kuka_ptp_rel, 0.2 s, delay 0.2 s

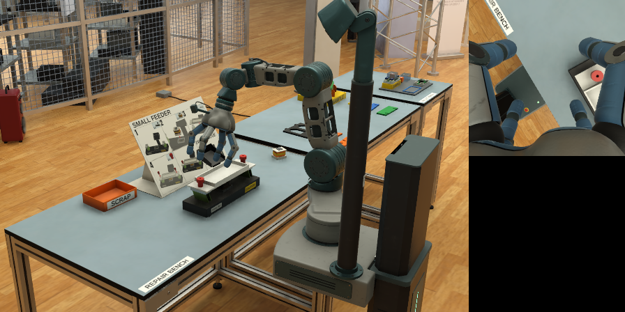R joints 62 -59 6 98 -55 60 132, 485 4 249, 10 40 -91, 14 -91 -39, 113, tips 0 -64 158, 67 0 158, 0 67 158, -67 0 158. Torso joints 592. Base. Camera -512 1510 995, 47 -79 -38, -86 -51 0

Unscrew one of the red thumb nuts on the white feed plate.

PTP_REL {A1 -1.35, A2 -3.51, A3 5.96, A4 -4.92, A5 20.81, A6 4.27, A7 1.51}
GRIP(78.8)
SET_thumb({thumb_x 0.0, thumb_y 7.0, thumb_z 0.0})
SET_index({index_x -6.9, index_y 0.0, index_z 0.0})
SET_middle({middle_x 0.0, middle_y -6.8, middle_z 0.0})
SET_ring({ring_x 6.9, ring_y 0.0, ring_z 0.0})
